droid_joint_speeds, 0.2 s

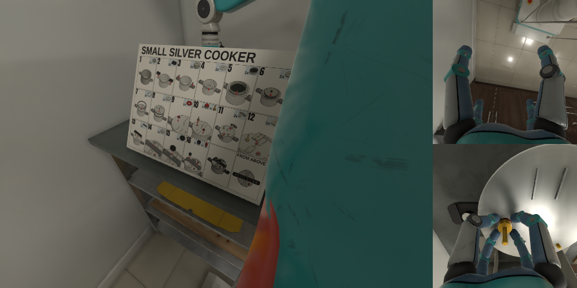R joints 59 86 -76 78 101 -71 -135, 437 -582 130, 0 0 -100, -74 67 0, 30, tips 0 -21 124, 22 0 123, 0 22 124, -21 0 123. L joints 62 82 -70 139 -97 79 -48, 301 298 156, 0 0 -100, -50 -87 0, 126, tips 0 73 123, 73 0 123, 0 -73 123, -73 0 123. Torso joints 506. Base. Head -60 38. Camera 119 -75 292, 39 -68 -62, -87 -50 0

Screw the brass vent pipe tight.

[0.00, 0.00, 0.00, 0.01, 0.00, 0.00, -0.02, 0.77, 0.000, 0.000, 0.000, 0.000, 0.000, 0.000, 0.000, 0.000, 0.000, 0.000, 0.000, 0.000, 0.00, 0.00, 0.00, 0.00, 0.00, 0.00, 0.00, 0.00, 0.000, 0.000, 0.000, 0.000, 0.000, 0.000, 0.000, 0.000, 0.000, 0.000, 0.000, 0.000, 0.000, 0.000, 0.000, 0.00, 0.00, 0.00]
